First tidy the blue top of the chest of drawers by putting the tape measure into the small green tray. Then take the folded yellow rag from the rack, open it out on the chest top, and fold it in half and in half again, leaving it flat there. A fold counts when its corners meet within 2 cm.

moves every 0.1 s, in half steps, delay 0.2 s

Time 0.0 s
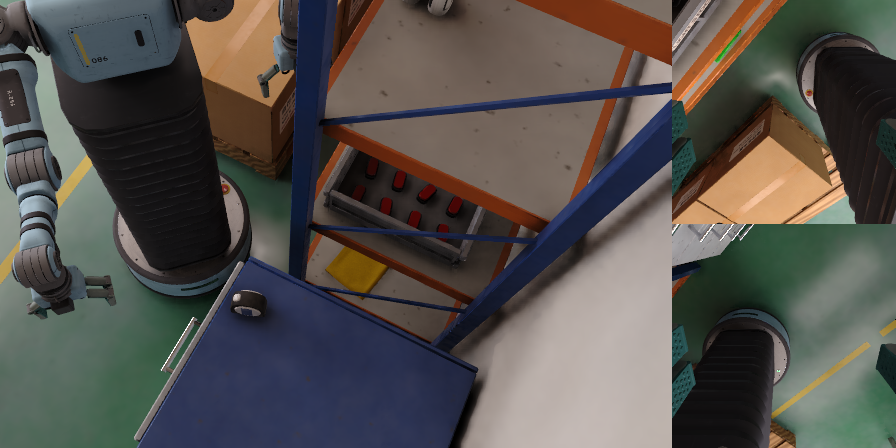C566 R395811335500600500405500468120e377772389 L502770445500600500405500468120e499697503

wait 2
L501506502499502502500
L502514507499504504500
L506526510499508504500
L506536510497510505500
L504546507494514507500
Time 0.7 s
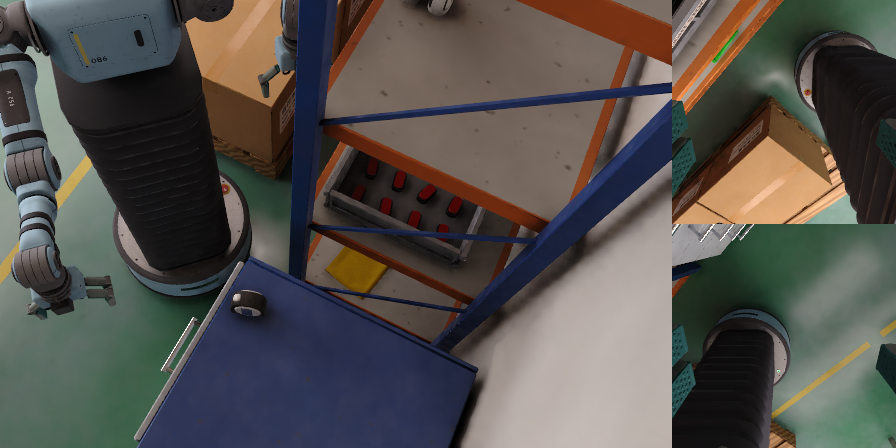C566 R395811335500600500405500468120e377772389 L502773446498600499405498470120e504701505

L501552502490516508500
L495560495488518507500
L487562486484520506500
L480564476480520505500
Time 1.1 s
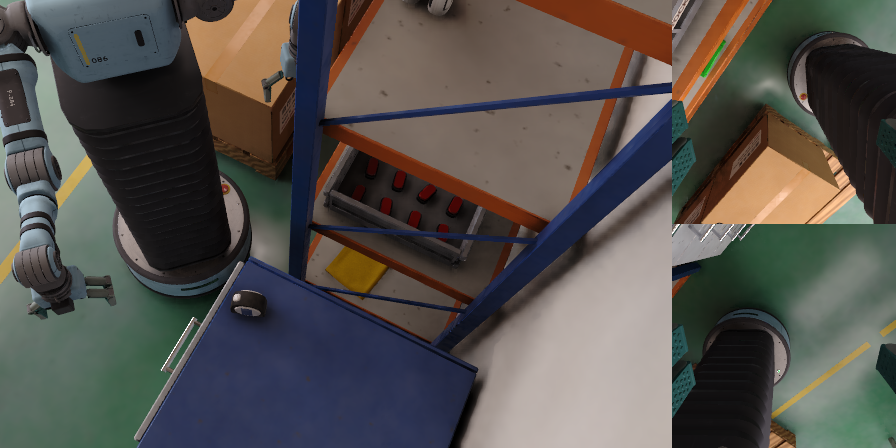C566 R395811335500600500405500468120e377772389 L502784446491599492402490482120e517719509

L469562461474520505500
L462552448468518504500e529654485
L463532438464516503500e516662473
L466514427460516502500
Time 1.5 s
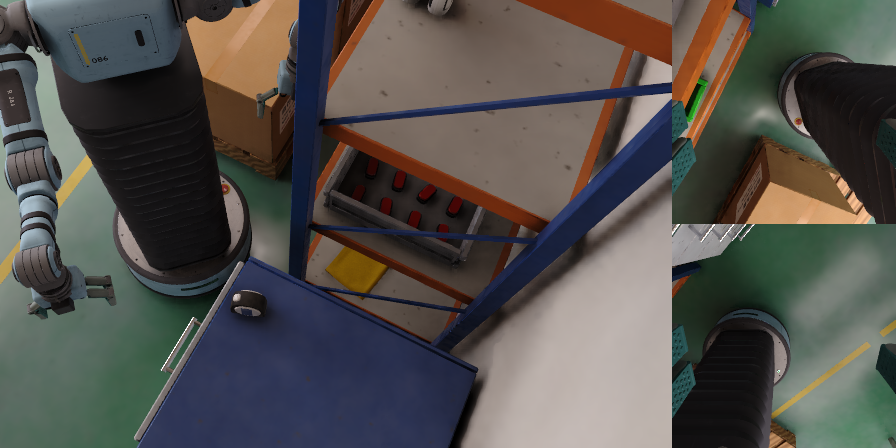C566 R395811335500600500405500468120e377772389 L497796439485596477401484498120e525747509

L469498421461514500500
L469486421463512498500
L466480425465510499500
L467476431469508500500
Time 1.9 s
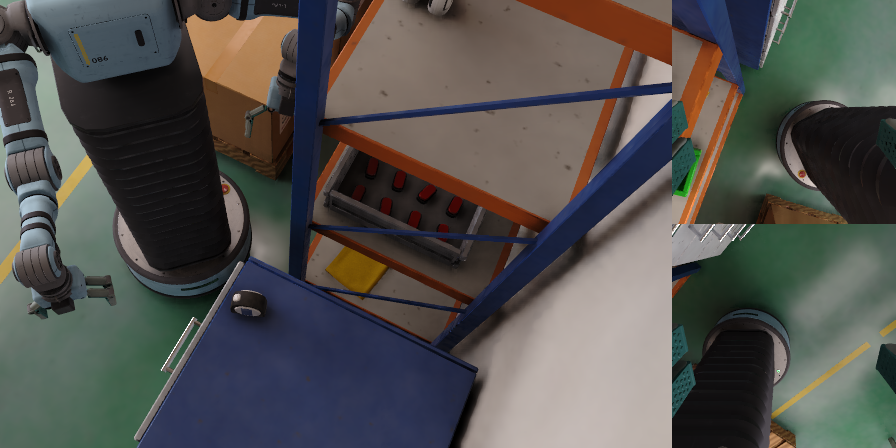C566 R395811335500600500405500468120e377772389 L491797424480587455402484512120e524776498

L470476444473506499500
L475476456480504499500
L480482468484502500500
L487488480
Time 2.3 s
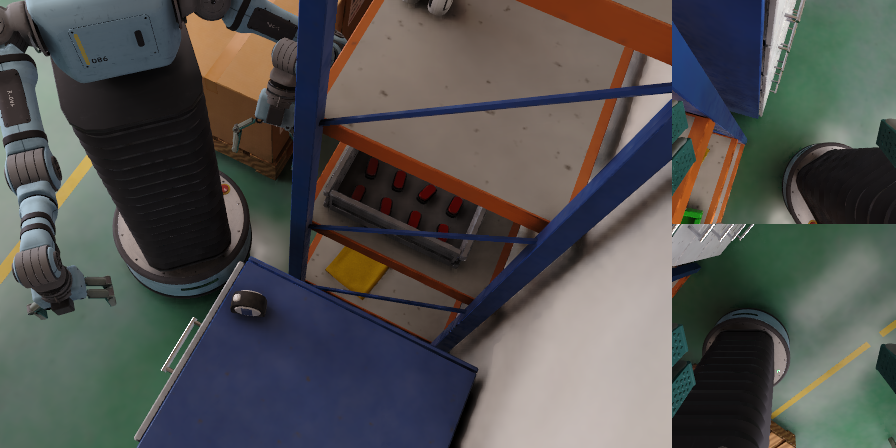C566 R395811335500600500405500468120e377772389 L485793412478578441403488520120e517790484

L494494492496500501500
hold
hold
L479500507502502507500
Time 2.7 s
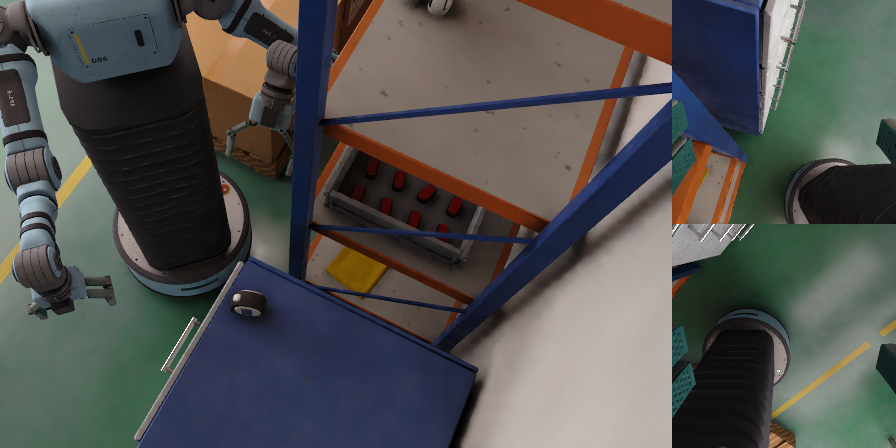C566 R395811335500600500405500468120e377772389 L483791409478575438403488521120e515793480

L455500513504506516500
L423498518508512525500
L400494517510516532495
L397484499504516532500
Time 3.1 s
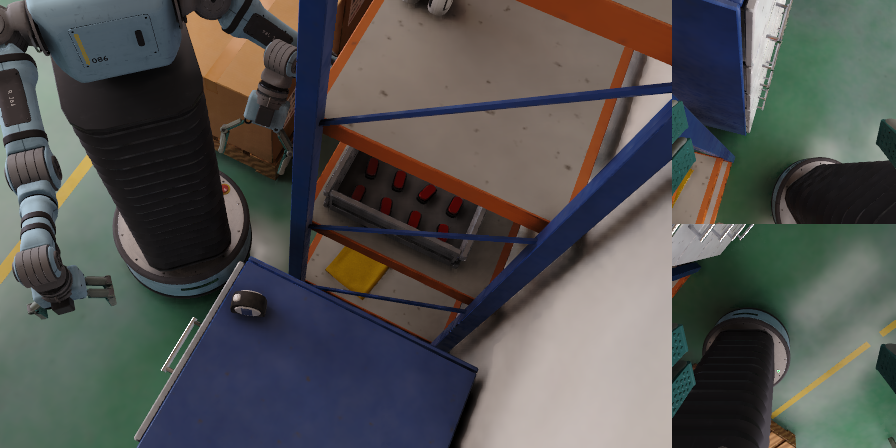C566 R395811335500600500405500468120e377772389 L475791412468574441405478524120e513796477

L410474474496514530494
L437464442490508522500
L463460415485500517497
L486460397483494510500
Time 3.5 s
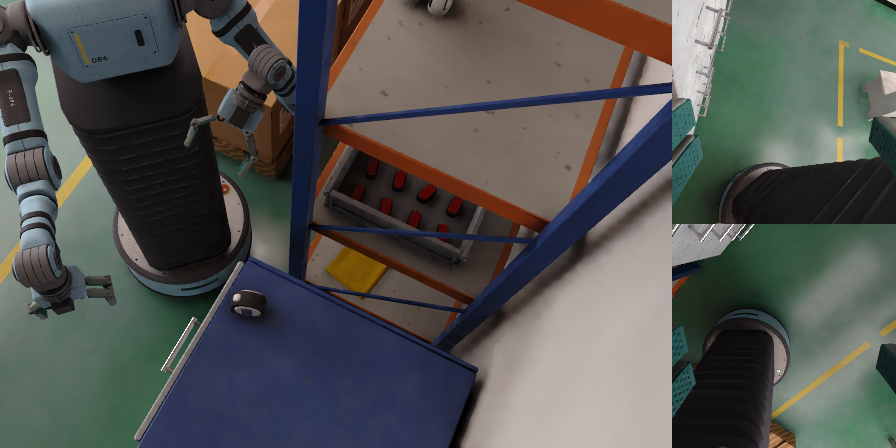C566 R395811335500600500405500468120e377772389 L457786407449565443414461532113e498804460

L500466392484490504500
L511472391486486496500
L516478386490482491496
L521486390496480484500
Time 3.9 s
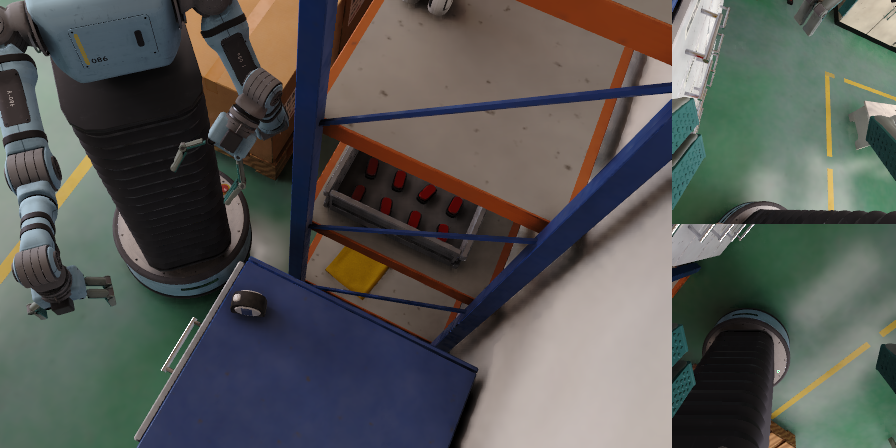C566 R395811335500600500405500468120e377772389 L456780385449557436414460532110e482802444

L527496391503480480500
L530508403509482473500
L535516416514484471500
L541520432518488472500
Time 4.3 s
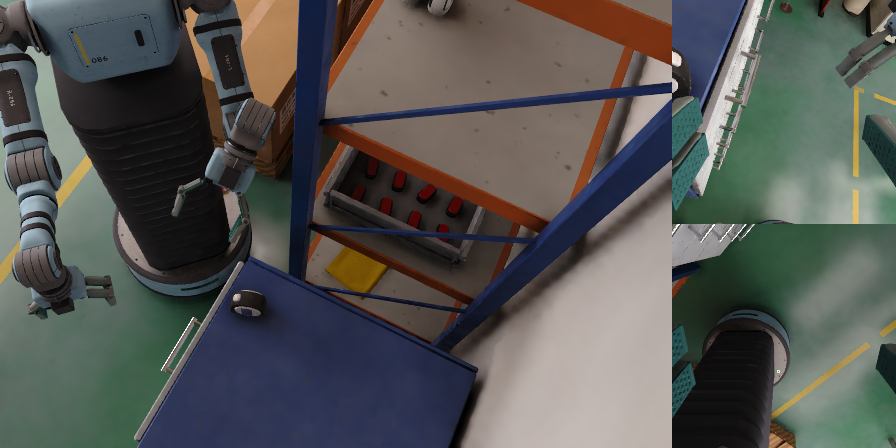C566 R395811335500600500405500468120e377772389 L461779363463565434407470523106e472793431

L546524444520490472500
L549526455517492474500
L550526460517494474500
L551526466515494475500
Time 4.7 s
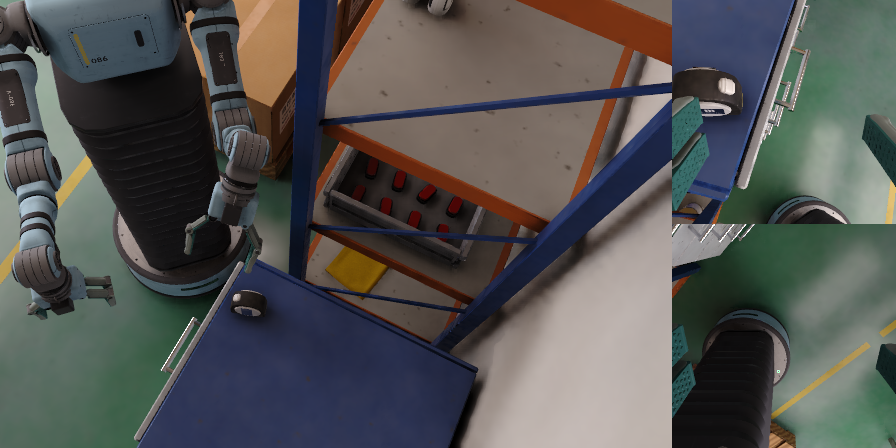C566 R395811335500600500405500468120e377772389 L469784350478579443402484515106e470781424

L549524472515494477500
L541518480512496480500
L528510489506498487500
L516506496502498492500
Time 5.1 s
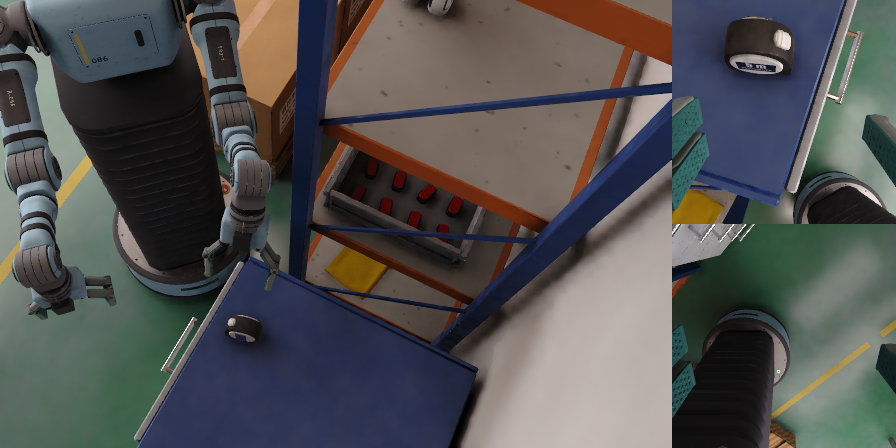C566 R395811335500600500405500468120e377772389 L479789344491588453401497512106e471770421

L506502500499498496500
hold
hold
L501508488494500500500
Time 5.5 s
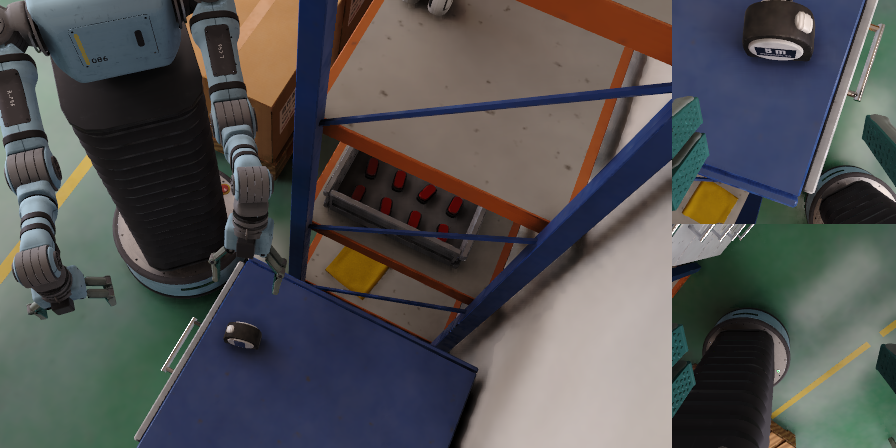C566 R395811335500600500405500468120e377772389 L480790343494588453401500512106e470769421

L501516473489502501500
L503530457481504503500
L502538445472506505500
L502544438465508505500
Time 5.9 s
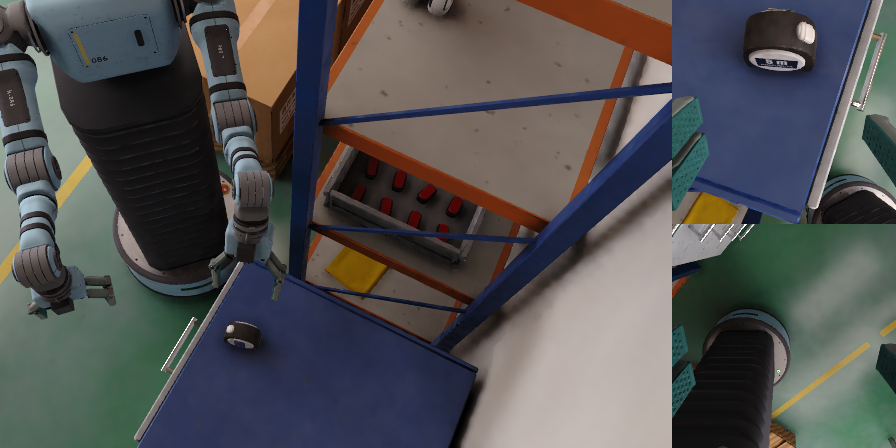C566 R395811335500600500405500468120e377772389 L481793338493585448401500513106e471770421

L498544437461508506500
L496540445468506504500
L496534455476504504500
L495526465
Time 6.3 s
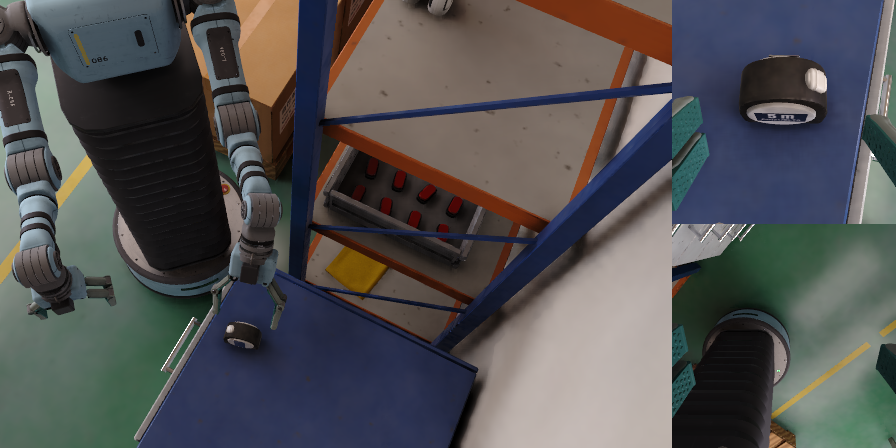C566 R395811335500600500405500468120e377772389 L480803326486571431402500519106e472774422

L498518477492498500460
L499508489496498499460
L501502496498498499460
L502500501500500500460
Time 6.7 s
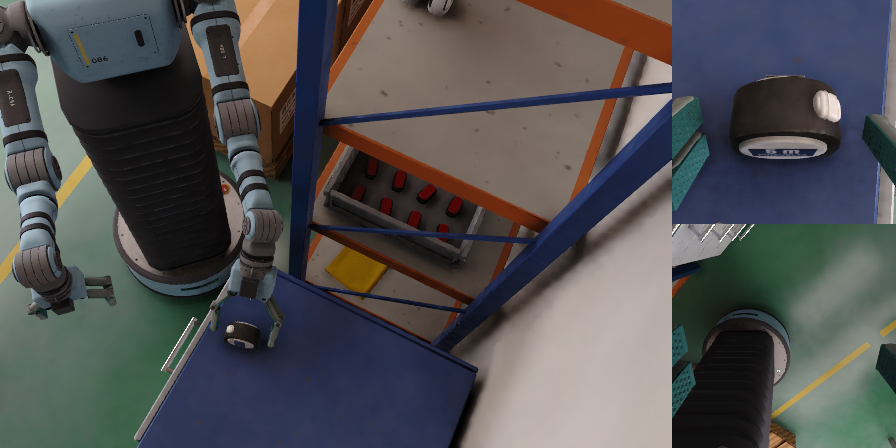C566 R395811335500600500405500468120e377772389 L479807321485567427402500520103e472770421

hold
hold
L500500500
hold
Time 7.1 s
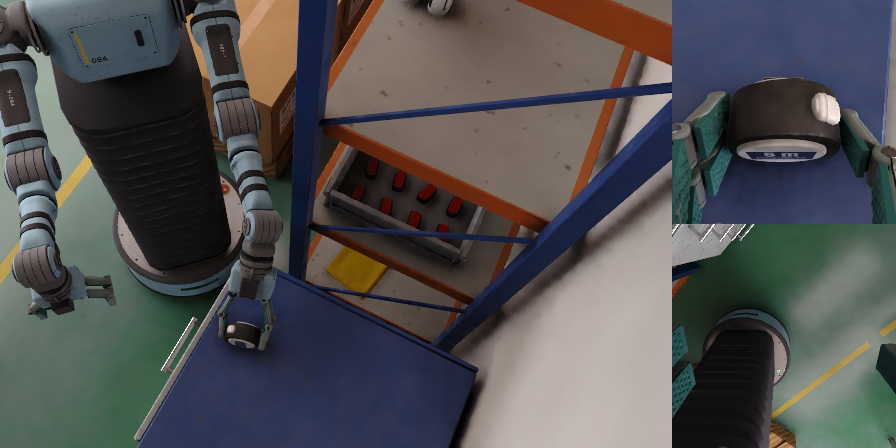C566 R395811335500600500405500468120e377772389 L479807321485567427402500520072e472769421

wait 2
L500498500
L499492502
L501482504
L499470512
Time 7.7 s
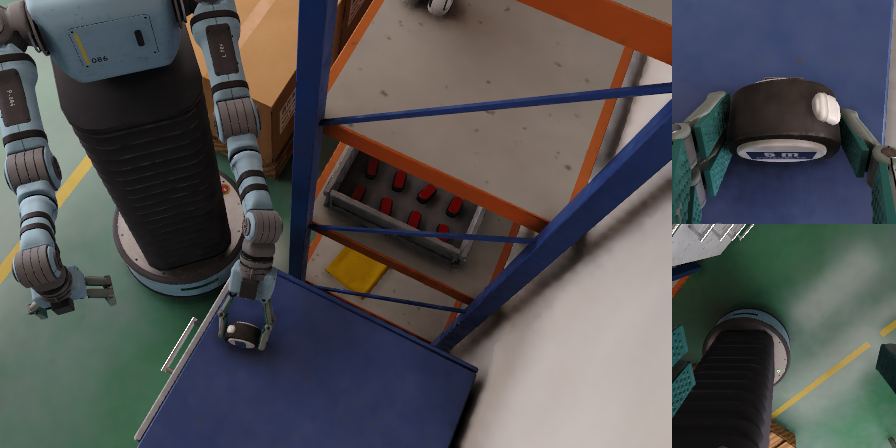C566 R395811335500600500405500468120e377772389 L479807321485567427402500520072e472769421

L497460520
L496458532
L494462538
L495474534
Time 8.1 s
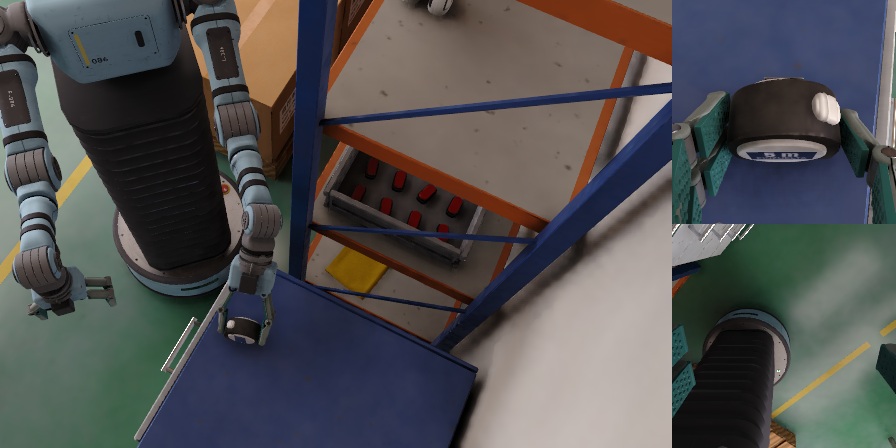C566 R395811335500600500405500468120e377772389 L479801324486567427402500520072e472776423

L497484526
L498490514
hold
hold
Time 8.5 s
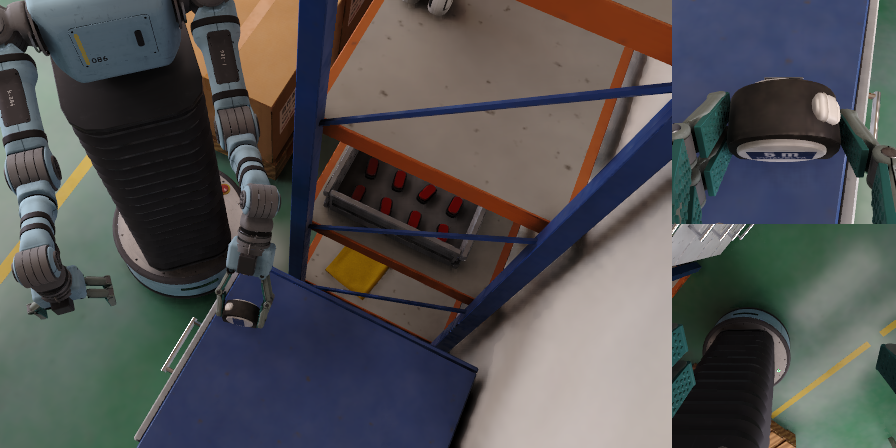C566 R395811335500600500405500468120e377772389 L478796330486567427402500520072e471782425

L499498502
hold
L499496504
L491486512499502498500
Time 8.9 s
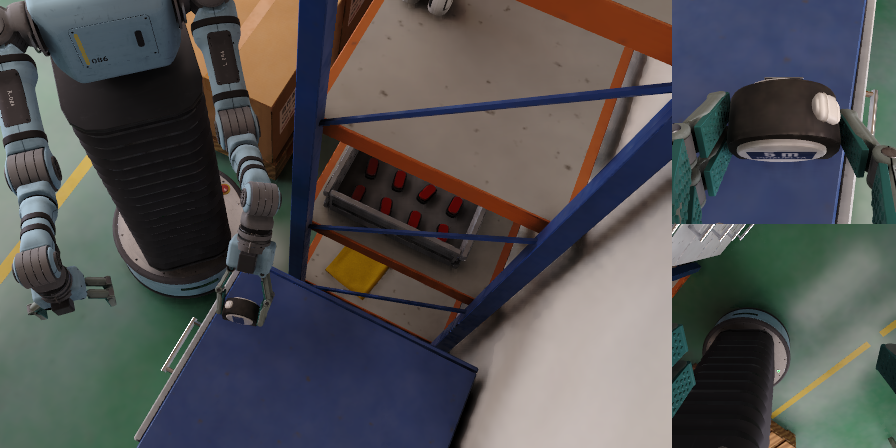C566 R395811335500600500405500468120e377772389 L478796330485567427402500520072e471782425

L481476524499506496500
L470460544500510494500
L459446559500514494500
L456444571498518493500
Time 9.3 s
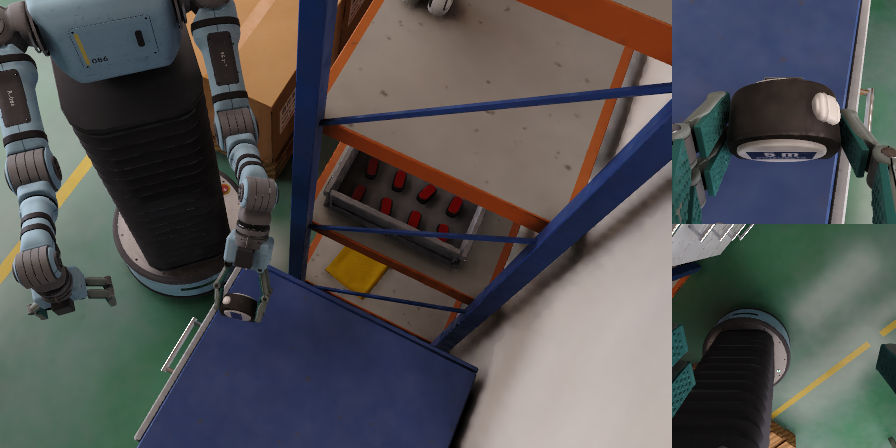C566 R395811335500600500405500468120e377772389 L476793333485567427403502522072e470785426

L460446580495520495500
L470456587495522497500
L478466598493524496500
L492486606493530496500
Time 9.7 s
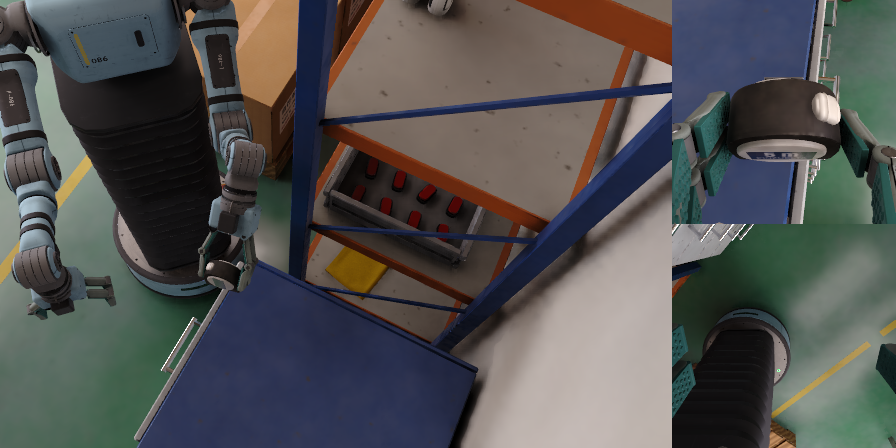C566 R395811335500600500405500468120e377772389 L468781349481564426406509532072e468791429

L504506615493534494500
L514526616500534492500
L521538615505532489500
L527546615512528487500
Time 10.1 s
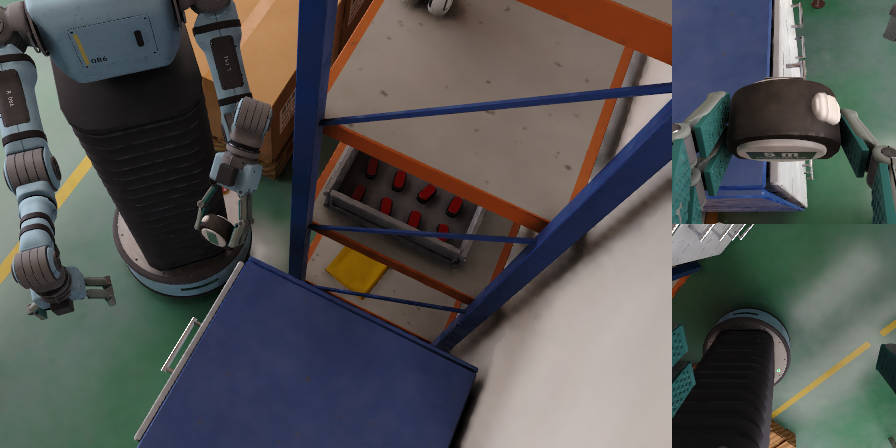C566 R395811335500600500405500468120e377772389 L467780371470561426414516548072e480800440

L530548612517526484500
L534548613524524482500
L536546611526522480500
L541542610529518479500
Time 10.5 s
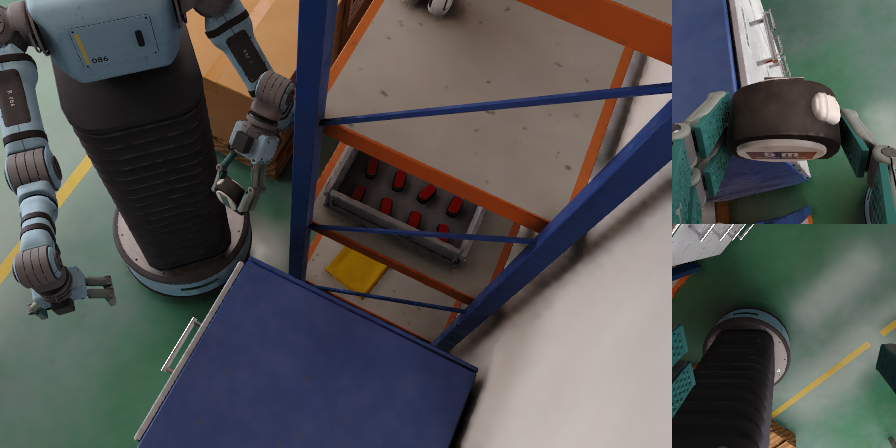C566 R395811335500600500405500468120e377772389 L473789394465569437426520564072e500802460

L543540611531518477500
L545536616535516476500
L545532616538516475500
L545526618540516476500
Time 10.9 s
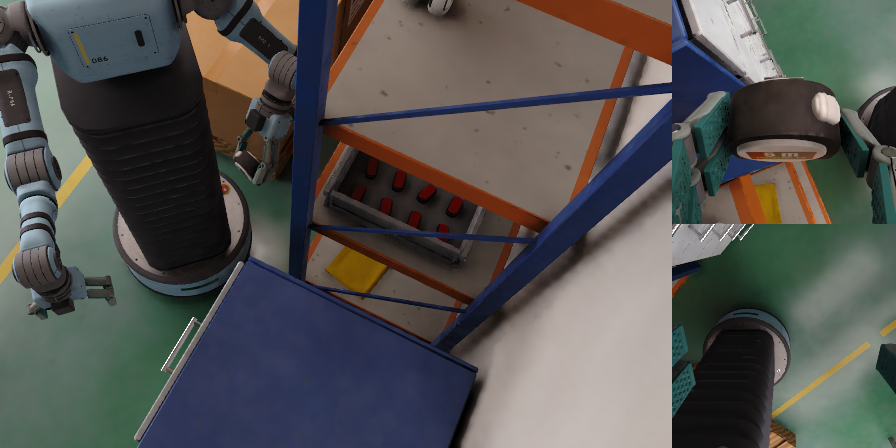C566 R395811335500600500405500468120e377772389 L481797416470584456437518576072e515794479

L543520611539514477500
L538514604537512479500
L534506588532510482500
L525502567526508486500
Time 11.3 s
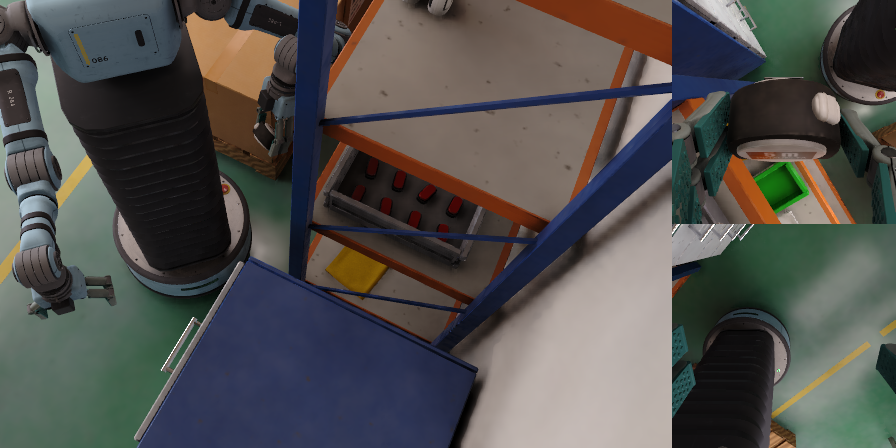C566 R395811335500600500405500468120e377772389 L490803439482597481447507585072e523779496

L515500543519506493500
L508498523
hold
hold
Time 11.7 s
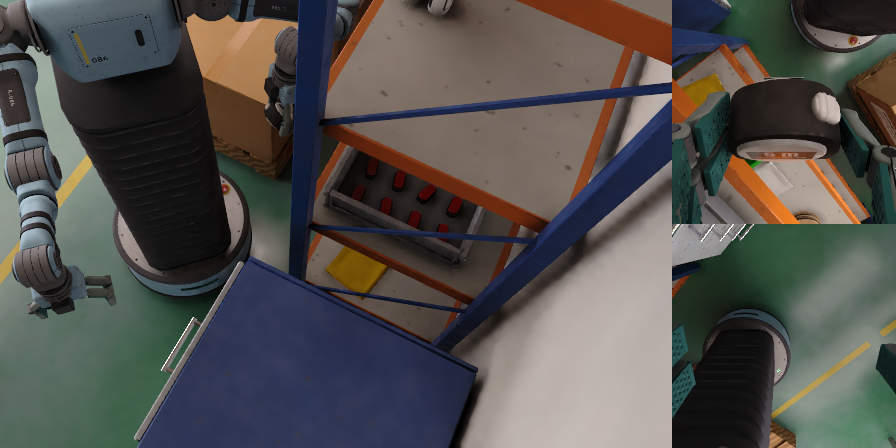C566 R395811335500600500405500468120e377772389 L494804451490599497452497588072e525770502

hold
L498500499
R499504502e500506500 L498504499e498520491
R498512499e500514500 L500510500501500498500e498524493
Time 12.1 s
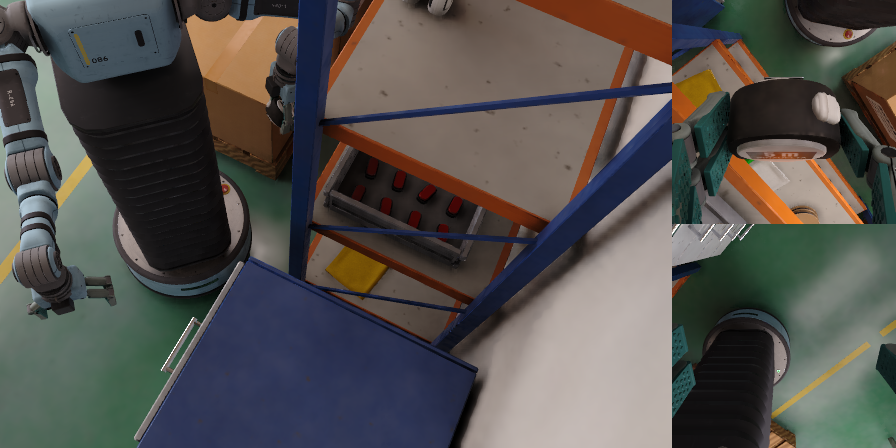C566 R395811335500600500405500468120e377772389 L494804451490599498452497588072e525770502

R498522499e500522500 L499518502e499526496
R498526499e500526500 L499526502e501528498
R499534502e500536500 L499532502e500534500
R500538500e500540500 L500536500e502538501
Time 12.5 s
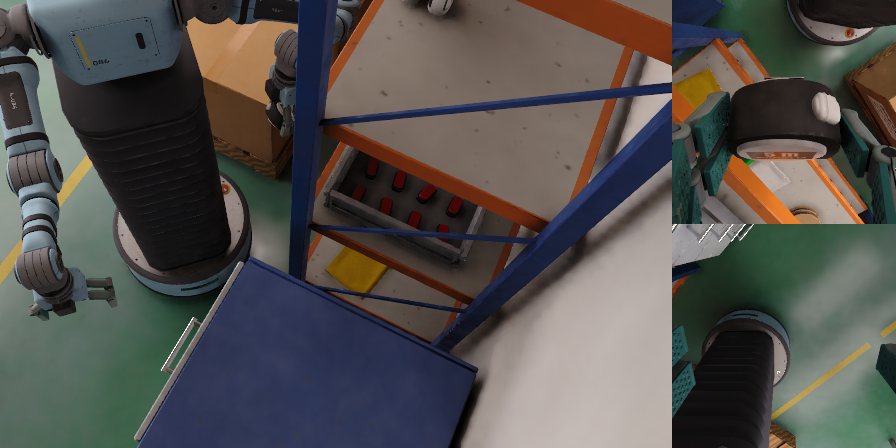C566 R395815335500600500405500468120e377776389 L494808451491600498452497588072e525775501

R500544500e500544500 L500544500e501540502
R500550500e500548500 L499550502e500540506
R500554500e499552502 L499552502e500540506
R499552502e500552500 L500550500e501544502
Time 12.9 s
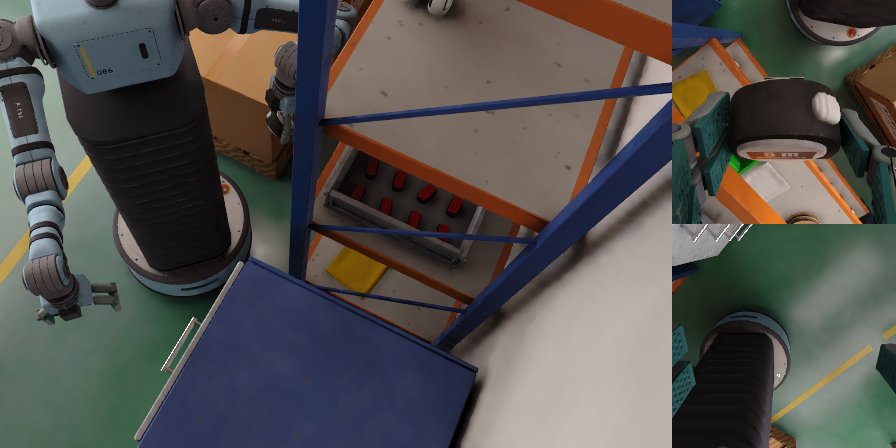C566 R395824335500600500405500468120e377785389 L494817451491600498452497588072e525784501

R498546501e500548500 L500544500e500544500
R498544499e500544500 L498540499e500542500
R498542499e500542500 L498538501e500540500
R500538500e500540500 L500538500e500540500
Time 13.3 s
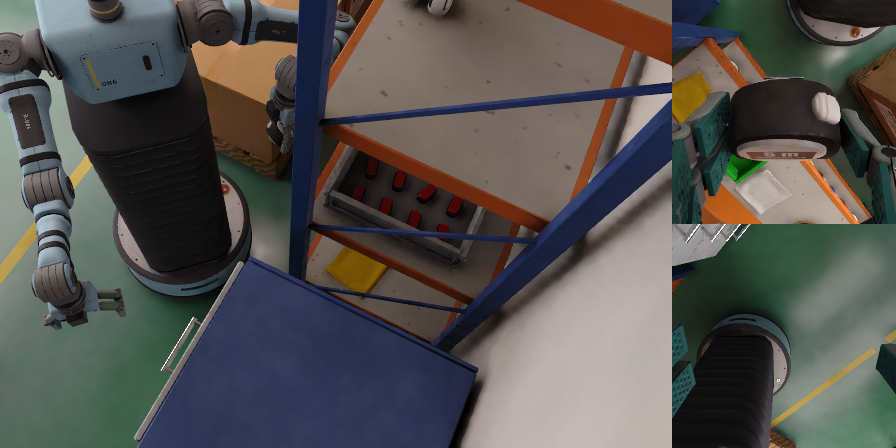C566 R395835335500600500405500468120e377796389 L494828451491600498452497588072e525793502

R499540502e500542500 L500540500e500542500
R499538502e500540500 L500536500e500538500
R500538500e500538500 L499536502e500536500
R500542500e500542500 L498540501e500540500
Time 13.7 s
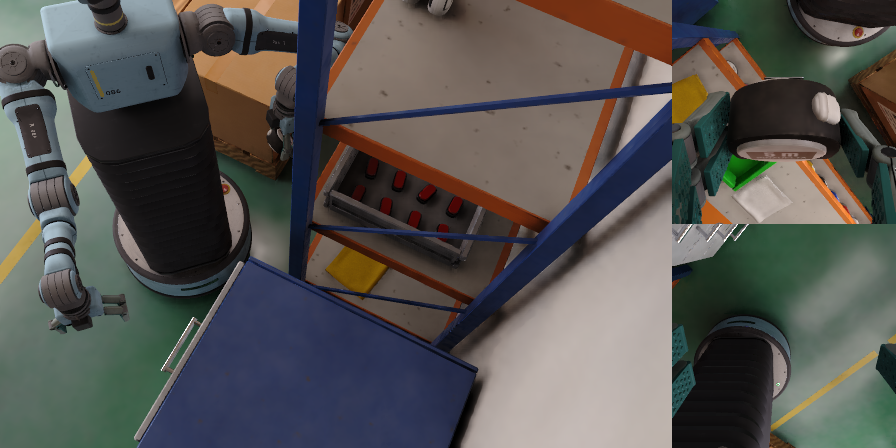C566 R395843335500600500405500468120e377804389 L494836451491600498452497588072e525802502

R500544500e500544500 L498542501e500544500
R498542499e500544500 L500540500e501544498
R498544499e500546500 L500542500e500544500
R498544501e500546500 L500544500e500544500
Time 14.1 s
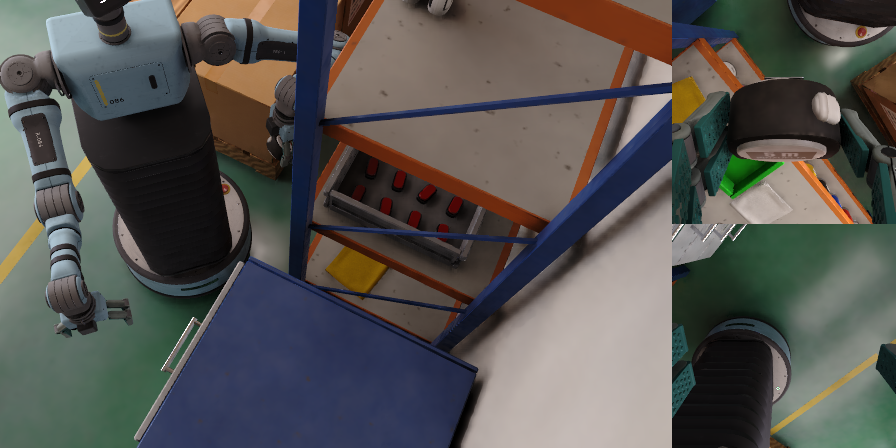C566 R395852335500600500405500468120e377812389 L494844451491600498452497588072e525810502

R499542502e500542500 L500540500e500540500
R500536500e500536500 L500534500e501538498
R500538500e500538500 L498534501e501538498
R500538500e500540500 L498536501e500538500
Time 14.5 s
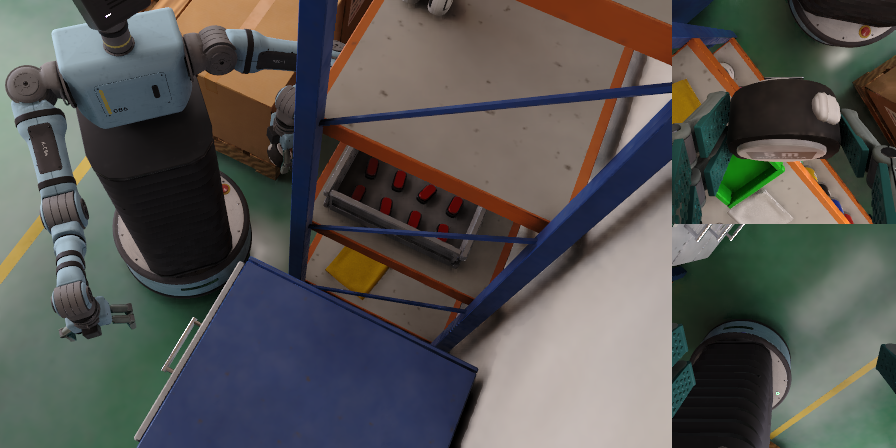C566 R395860335500600500405500468120e377819389 L494852451491600498452497588072e525817502

R500540500e500542500 L500540500e500540500
R500544500e500544500 L500544500e499542502
R500542500e500544500 L500542500e500540500
R498540501e500542500 L500538500e500540500
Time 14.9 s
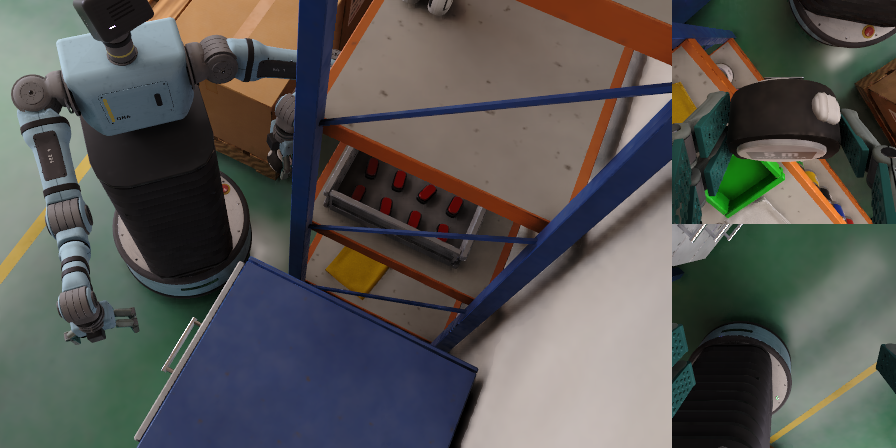C566 R395869335500600500405500468120e377830389 L494862451491600498452497588072e525828502

R498540501e500542500 L500536500e500540500
R498538499e500540500 L500536500e500538500
R500542500e500542500 L499540502e500540500
R500542500e500544500 L499542502e500542500
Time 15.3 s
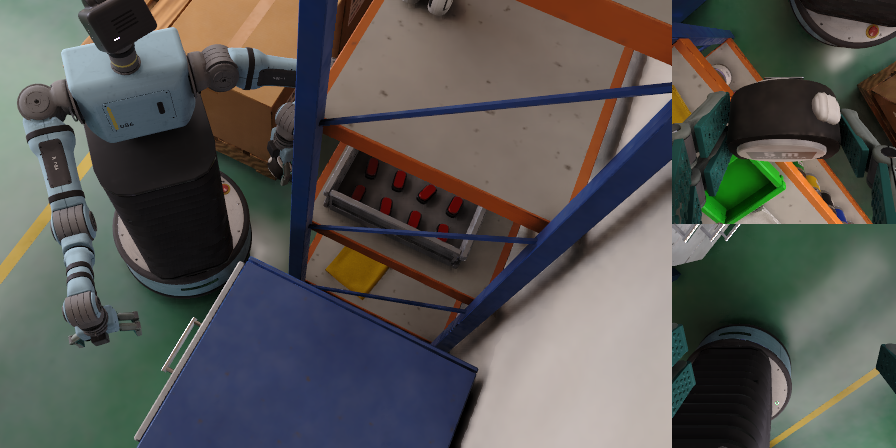C566 R395878335500600500405500468120e377838389 L494870451491600498452497588072e525836502

R500548500e500548500 L498546501e500546500
R500544500e500546500 L498544499e500546500
R499546502e500546500 L500544500e500546500
R500546500e500546500 L500544500e500544500
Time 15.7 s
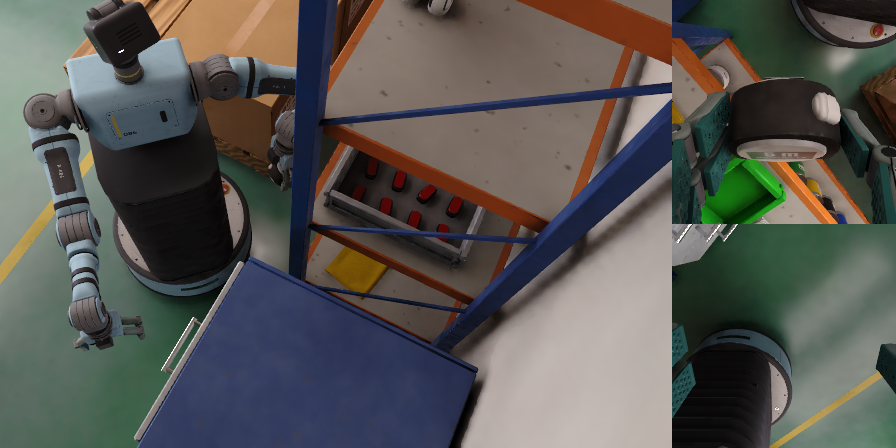C566 R395887335500600500405500468120e377847389 L494880451491600498452497588072e525845502

R500544500e500544500 L500542500e500542500
R500544500e500544500 L500542500e500544500
R498542499e500544500 L500540500e500542500
R498546499e500546500 L498544501e500544500
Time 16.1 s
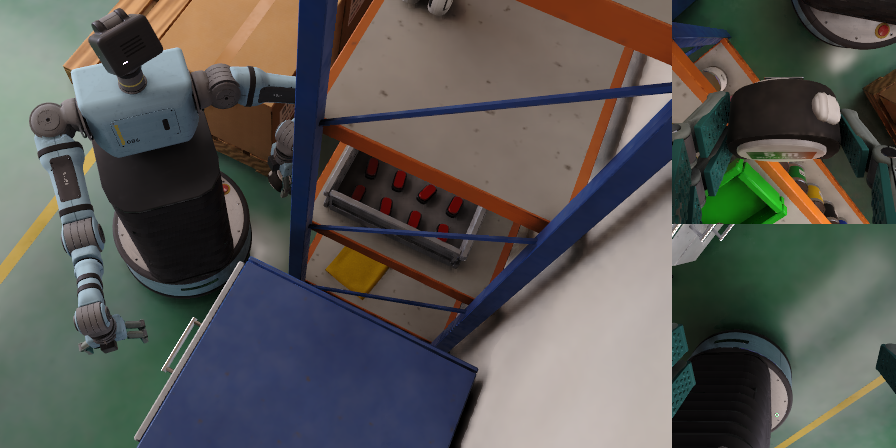C566 R395896335500600500405500468120e377857389 L494889451491600498452497588072e525854502

R500542500e500544500 L498540501e501544498
R499538502e500542500 L500536500e501546496
R499530502e501536498 L500530500e500544492
R500524500e501528498 L500524500e500536494
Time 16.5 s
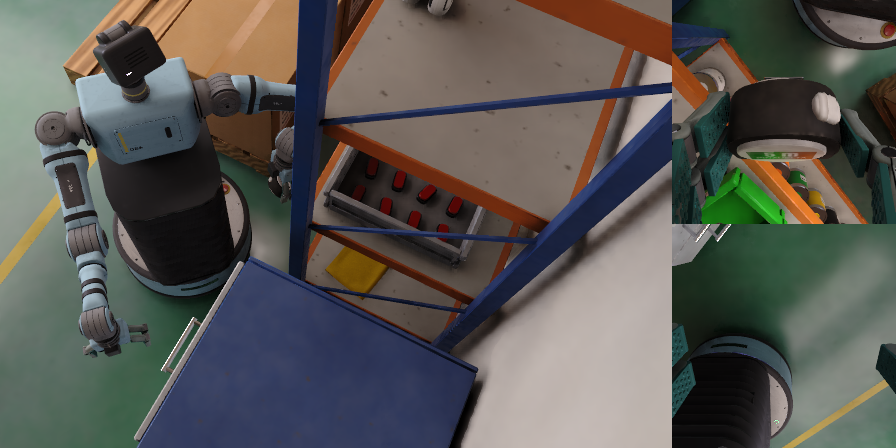C566 R395905335500600500405500468120e377866389 L494897451491600498452497588072e525864502

R500518500e501518498 L500516500e501522498
Re500510500 L500508500e502512501
hold
R498502499
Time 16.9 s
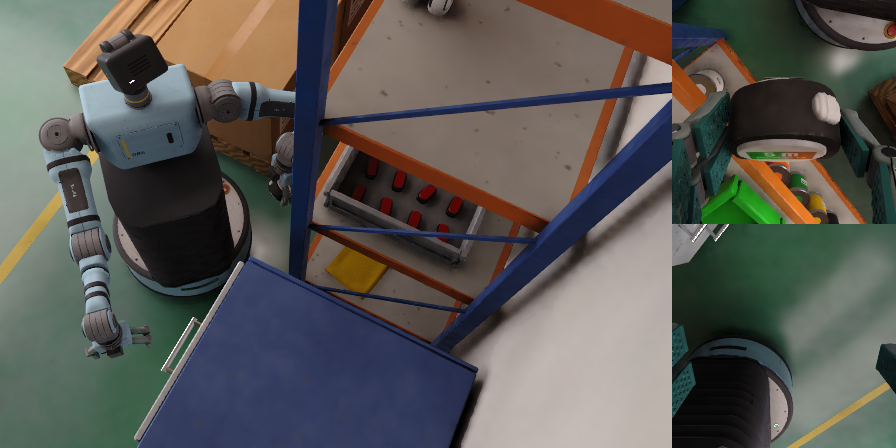C566 R395908335500600500405500468120e377870389 L494901451491600498452497588072e525869501

hold
hold
hold
L499518498501498504500
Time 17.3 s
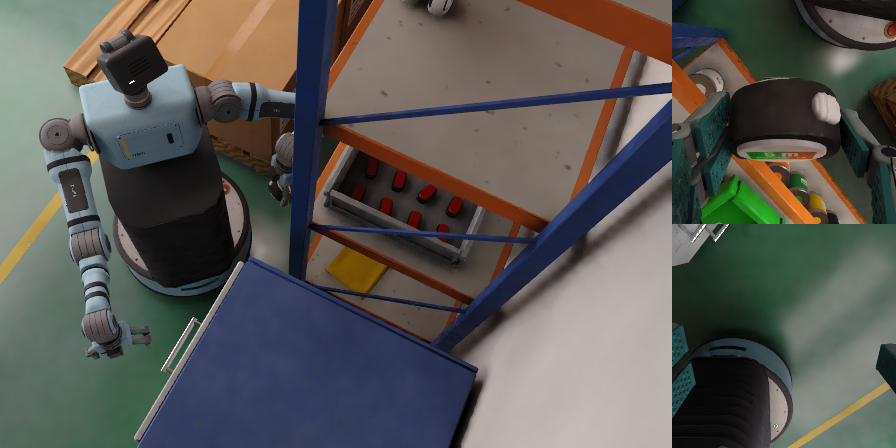C566 R395909335500600500405500468120e377870389 L494901451491600498452497588072e525870500

L500542494504496509500
L503572488505492514500
L512592485504490518500
L531596486503486521500
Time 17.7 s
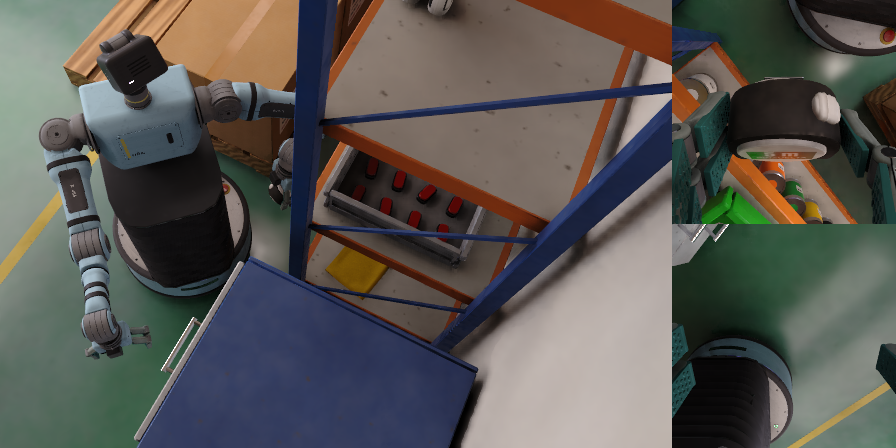C566 R395909335500600500405500468120e377870389 L495910450484599501450492586071e523874502

L552580485501482521500
L572548486499480518500
L582524489495478517500
L589506493493478519500
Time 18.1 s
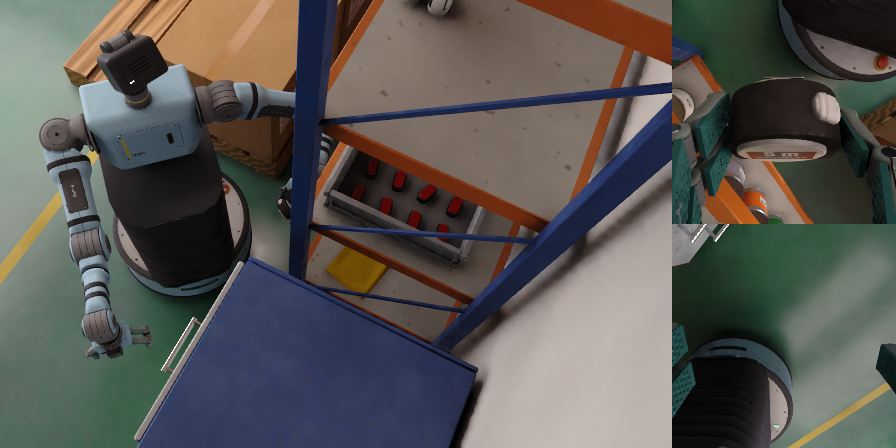C566 R395909335500600500405500468120e377870389 L502926447469595501445481581072e521877507

L590494495490478516500
L591486500488478515500
L594482505484476514500
L592480510480474513500
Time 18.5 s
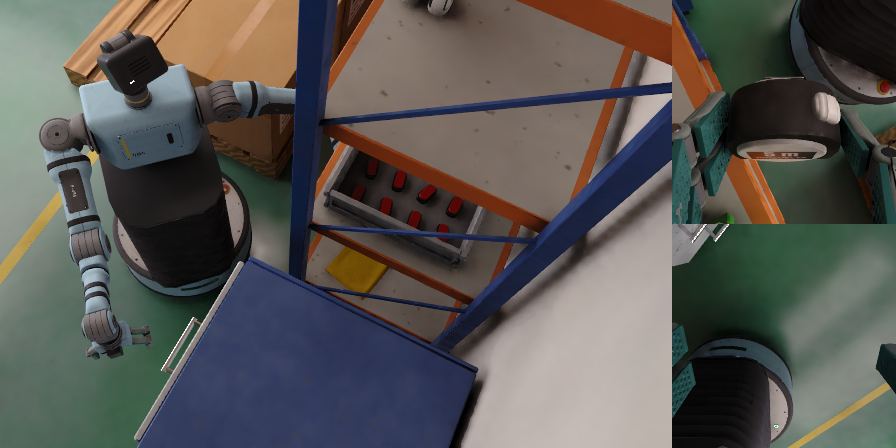C566 R395909335500600500405500468120e377870389 L522926446454588488435476572072e523871508

L591480514478472511500
L590482520477470510500
L588486526473468507500
L584492533472466503500
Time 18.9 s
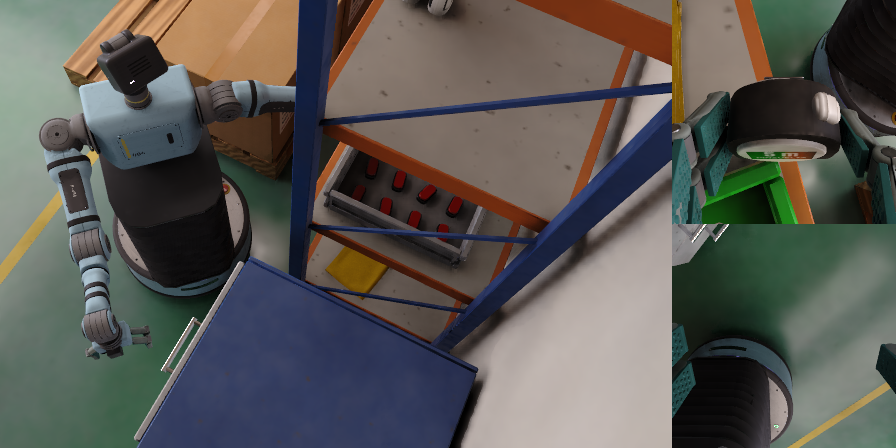C566 R395909335500600500405500468120e377870389 L541922449450579465425479562072e524869507

L581496538473466499500
L576500541476466496500
L567504537479468494500
L546506529485476494500
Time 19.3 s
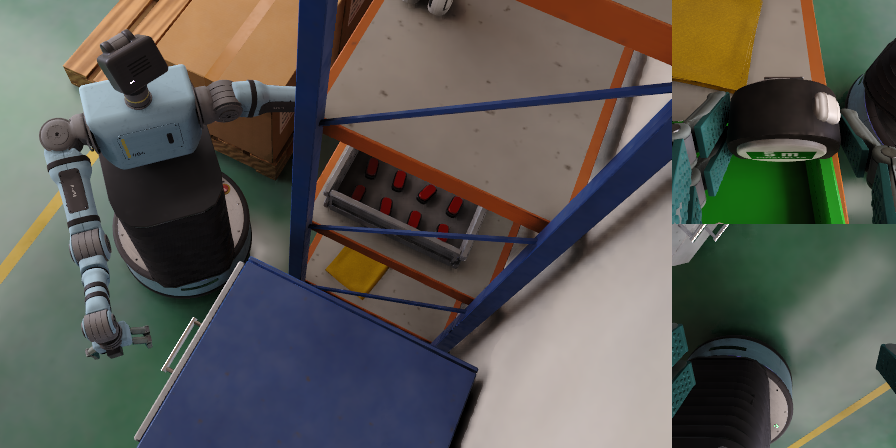C566 R395909335500600500405500468120e377870389 L557921457460568439412489546072e523869508

L528504518489484495500
L516500510
L505498503498496499500
hold
